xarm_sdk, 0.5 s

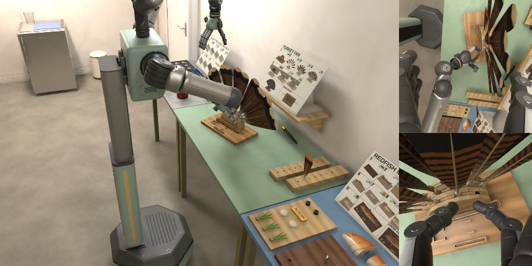R 575 110 164, 68 24 -69, 15 -97 -19, 20, tips 0 -19 145, 23 101 131, 0 18 147, -23 102 129. L 479 201 562, 0 -1 -100, 99 16 0, 126, tips 0 76 145, 23 -74 147, 0 -74 147, -23 -74 147. Base. Camera -165 -1463 1120, 27 79 -54, 95 -31 1
right.set_servo_cartesian([574.5, 110.2, 164.2, -164.4, -43.9, -2.1])
right.set_gripper_position(132)
right.move_thumb(0.0, -19.3, 145.3)
right.move_index(23.0, 101.0, 130.7)
right.move_middle(0.0, 18.0, 146.9)
right.move_ring(-23.0, 102.2, 129.3)
left.set_servo_cartesian([479.2, 201.0, 562.3, -179.7, 0.3, 99.1])
left.set_gripper_position(850)
left.move_thumb(0.0, 75.7, 144.9)
left.move_index(23.0, -74.1, 146.5)
left.move_middle(0.0, -74.1, 146.5)
left.move_ring(-23.0, -74.1, 146.5)
base.move(0.0, 0.0, 0.0)

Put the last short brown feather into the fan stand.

right.set_servo_cartesian([569.1, 22.0, 154.4, -168.1, -44.6, -2.5])
right.set_gripper_position(135)
right.move_thumb(0.0, -19.5, 145.2)
right.move_index(23.0, 102.8, 129.0)
right.move_middle(0.0, 18.6, 146.8)
right.move_ring(-23.0, 103.1, 128.4)
left.set_servo_cartesian([479.6, 200.2, 562.3, -179.7, 0.2, 99.1])
